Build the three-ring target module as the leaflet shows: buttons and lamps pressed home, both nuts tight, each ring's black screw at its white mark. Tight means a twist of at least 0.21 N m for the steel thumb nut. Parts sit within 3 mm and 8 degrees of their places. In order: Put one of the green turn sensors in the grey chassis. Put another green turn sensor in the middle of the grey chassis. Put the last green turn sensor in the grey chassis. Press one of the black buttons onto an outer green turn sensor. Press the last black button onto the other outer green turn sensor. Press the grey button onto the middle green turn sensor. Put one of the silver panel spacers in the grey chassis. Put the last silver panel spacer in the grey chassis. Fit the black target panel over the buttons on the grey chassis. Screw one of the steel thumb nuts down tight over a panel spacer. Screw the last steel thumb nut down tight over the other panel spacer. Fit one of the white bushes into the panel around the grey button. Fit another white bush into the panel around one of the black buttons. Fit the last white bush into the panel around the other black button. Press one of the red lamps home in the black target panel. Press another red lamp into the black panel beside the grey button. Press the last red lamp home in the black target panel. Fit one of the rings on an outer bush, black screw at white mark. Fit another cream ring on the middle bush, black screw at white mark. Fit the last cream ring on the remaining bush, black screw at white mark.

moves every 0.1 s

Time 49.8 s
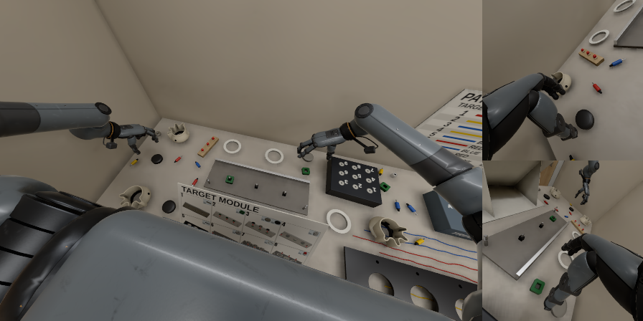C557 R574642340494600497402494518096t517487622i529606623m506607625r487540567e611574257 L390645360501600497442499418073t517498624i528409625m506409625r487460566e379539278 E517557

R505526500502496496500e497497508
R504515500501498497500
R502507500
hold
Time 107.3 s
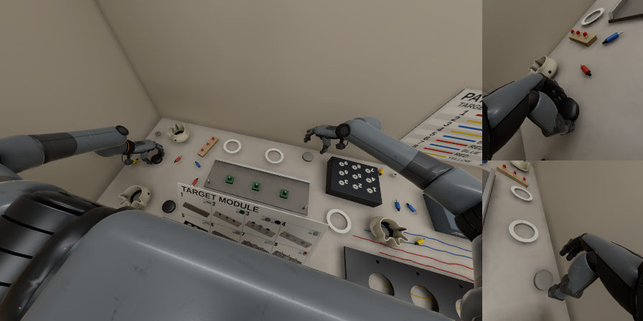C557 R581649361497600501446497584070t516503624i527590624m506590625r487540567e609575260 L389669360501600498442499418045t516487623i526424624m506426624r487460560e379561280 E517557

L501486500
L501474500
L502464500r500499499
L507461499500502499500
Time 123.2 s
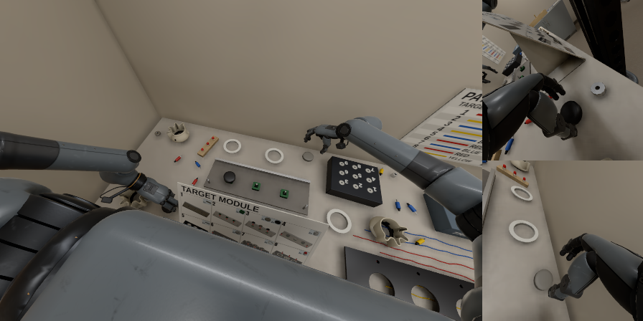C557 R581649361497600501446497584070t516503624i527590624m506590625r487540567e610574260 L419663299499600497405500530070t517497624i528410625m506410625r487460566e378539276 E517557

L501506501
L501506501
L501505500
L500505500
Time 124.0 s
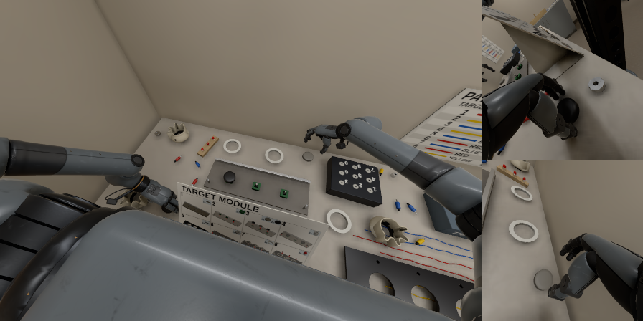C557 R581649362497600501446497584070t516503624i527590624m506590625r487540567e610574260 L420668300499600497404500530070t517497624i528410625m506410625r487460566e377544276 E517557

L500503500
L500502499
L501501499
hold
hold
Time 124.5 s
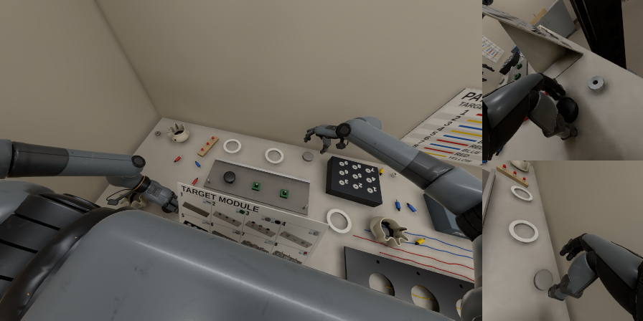C557 R581649362497600501446497584070t516503624i527590624m506590625r487540567e610574260 L420669300499600497404500530070t517497624i528410625m506411625r487460566e377545276 E517557

Lm500499500
Lt500498500i500502500m500503500
Lt500496500i500504500m500505500
Li500504500
Lt500496500i500505500m500505500
Lt500496500i500505500m500505500
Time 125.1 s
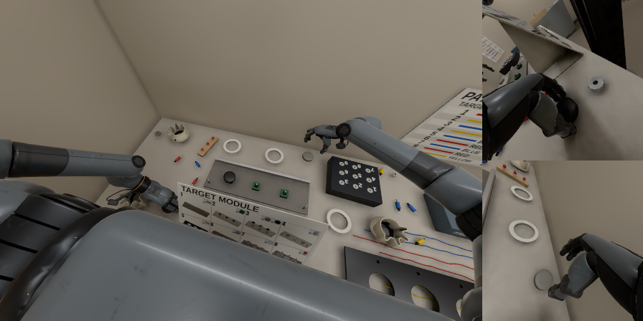C557 R581649362497600501446497584070t516503624i527590624m506590625r487540567e609574260 L420669299499600497405500530060t517492624i527415625m506416624r487460566e377545276 E517557

Li500505500m500505500
Lt500496500i500505500m500505500
Lt500496500i500505500m500505500
Lt500496500i500505500m500505500
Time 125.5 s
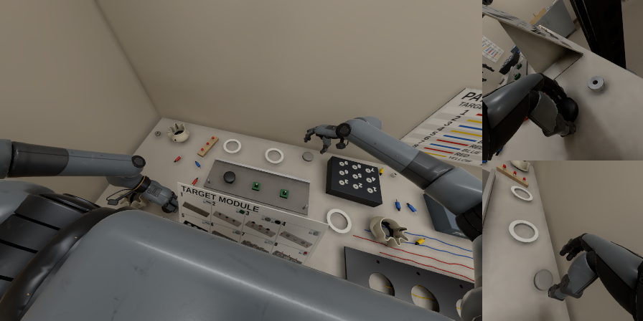C557 R581649362497600501446497584070t516503624i527590624m506590625r487540567e610574260 L420669300499600498405499530052t517490624i526421625m506422624r487460566e377545276 E517557

Lt500496500i500505500m500505500
Lt500501500i500501500m500505500
Lt500494500i500502500m500502500
Lt501481498i499508499m500507498r500500498
L499499500t502469494i499514497m500511496r500500497
L500492500t502467493i499515497m500514495
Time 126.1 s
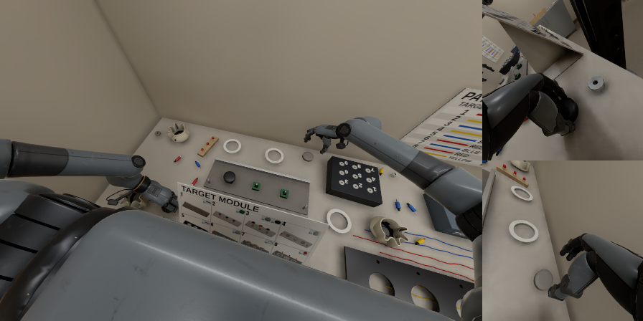C557 R581649362497600501446497584070t516503624i527590624m506590625r487540567e610574260 L420669300499600497405499530047t517488624i526424625m506425625r487460565e377545276 E517557

L501482500t503467492i499518496m500517495r500500497
L501471502r500500497
L502465504
L506465510r500500497
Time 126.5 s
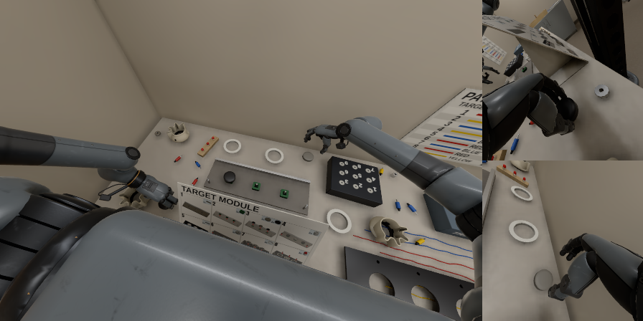C557 R581649362497600501446497584070t516503624i527590624m506590625r487540567e610574260 L420658300498600498404499530046t516487624i526424625m506425624r487460561e380533277 E517557

L510468516500500500500
L513471523
L515475527r500499498
L513479526
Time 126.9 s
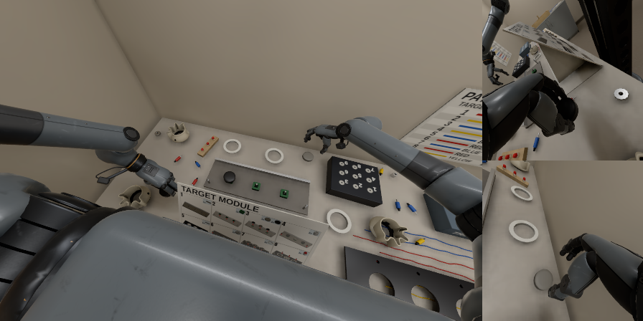C557 R581649362497600501446497584070t516503624i527590624m506590625r487540567e610574260 L426645310498600498405499530045t516486624i526424625m506425624r487459559e382526277 E517557

L510483523
L507488516r500499499
L504492509
L502496505
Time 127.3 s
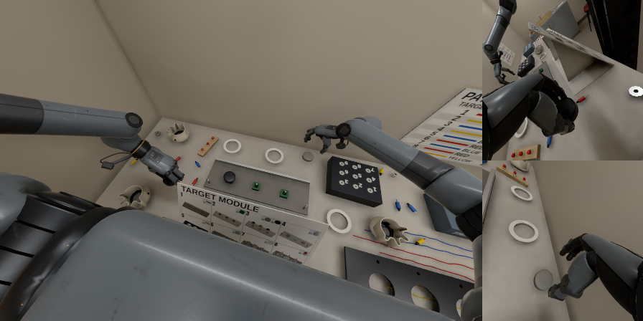C557 R581649361497600501446497584070t516503624i527590624m506590625r487540567e610574260 L429639317498600498405499530045t516486624i526424625m506425624r487458557e382526277 E517557

L501499501
hold
hold
hold
L501501500
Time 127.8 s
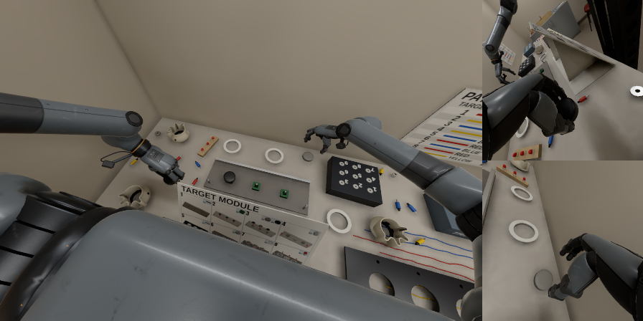C557 R581649361497600501446497584070t516503624i527590624m506590625r487540567e610574260 L429639318498600498404499530045t516486623i526424625m506425624r487458557e382526277 E517557

L505503502500499500500
L510506505500498500500
L516508508500498500500
L522510510501497500500e495523506
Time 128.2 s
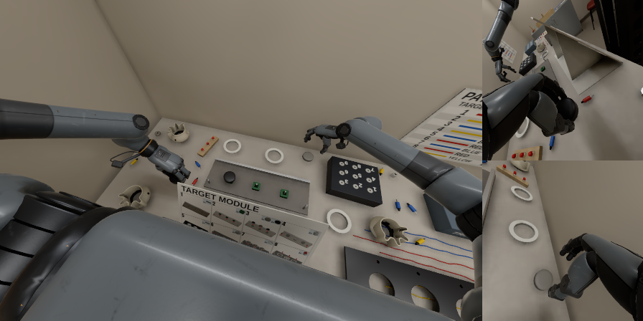C557 R581649362497600501446497584070t516503624i527590624m506590625r487540567e610574260 L435642320498600497404499527045t516486623i526424625m506425624r487458557e381531278 E517557

L530512511501497500500
L538513512500497500500e499531515
L544514512e504533521
L553512513t505468493r500499499e509534526
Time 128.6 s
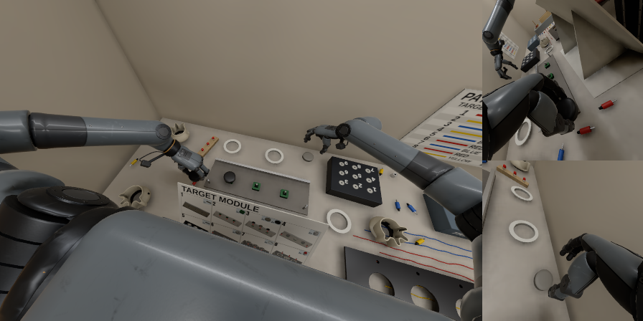C557 R581649361497600501446497584070t516503624i527590624m506590625r487540567e610574260 L452648325498600497403499524045t516486623i526424625m506425624r487458557e380545285 E517557

L560511511e515535530
L567508509501502500500e522534535
L572505505501504500500e530531538
L573501500501505500500e536526538
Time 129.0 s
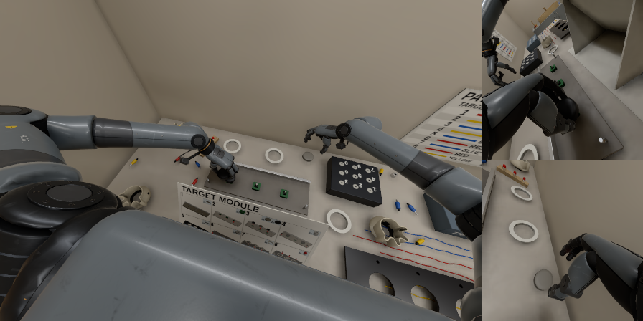C557 R581649362497600501446497584070t516503624i527590624m506590625r487540567e610575260 L483651329498600497404499528045t518486624i526424625m506426624r486457556e390561300 E517557

L573498496501505499500e541522537
L571496492501506499500e545518535
L567493489500507499500t502468492e547513530
L563492486500507499500e548510526
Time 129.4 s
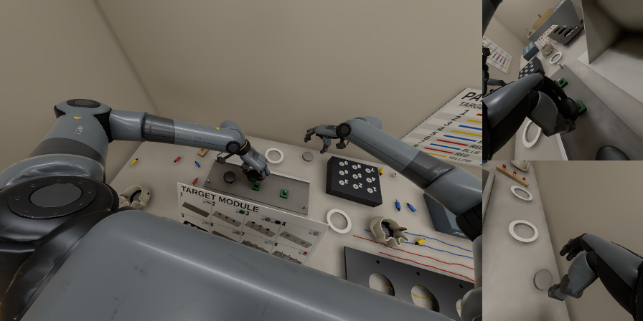C557 R581649361497600501446497584070t516503624i527590624m506590625r487540567e610575260 L513649325498600497407499537044t518486624i526425625m506426624r486457556e410569315 E517557

L558492483501507499500e547507521
L551492482501507500500
L545492481500506500500e540502512
L537494482500505499500e534498510
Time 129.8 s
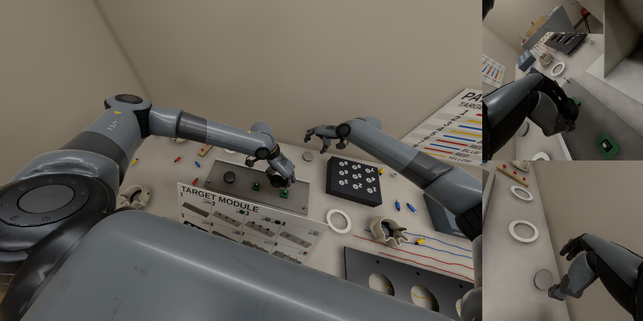C557 R581649361497600501446497584070t516503624i527590624m506590625r487540567e609574260 L535646317497600498411499546044t518486624i526425625m506426624r486457556e430571323 E517557

L530494484500504499500
L522495488500503499500e521499504
L514497492500503499500
L506499495
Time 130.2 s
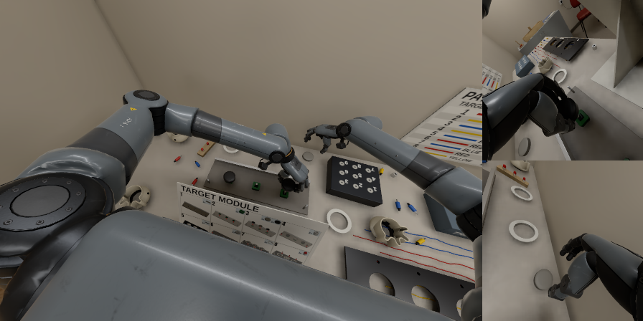C557 R581648361497600501446497584070t516503624i527590624m506590625r487540567e609574260 L544644312498600498414499550044t518486624i526425625m506426624r486457556e440570325 E517557

L502499498t501469493
hold
hold
hold
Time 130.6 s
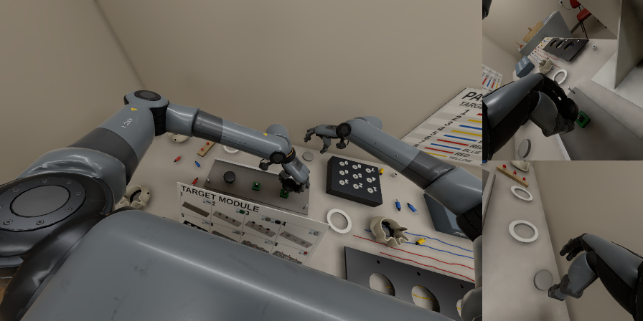C557 R581648361497600501446497584070t516503624i527590624m506590625r487540567e610574260 L544644312498600498414500550044t516486623i526425625m506426624r486457556e440570325 E517557

L500502500
L500504500
L500505499
L500506500
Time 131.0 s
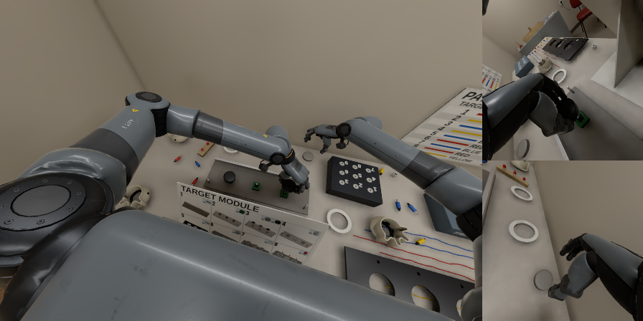C557 R581648361497600501446497584070t516503624i527590624m506590625r487540567e610574260 L544646312498600498414500550043t516485623i526425624m506426624r486457556e441571325 E517557

L500506500
L500505500
L500505499
L500506499
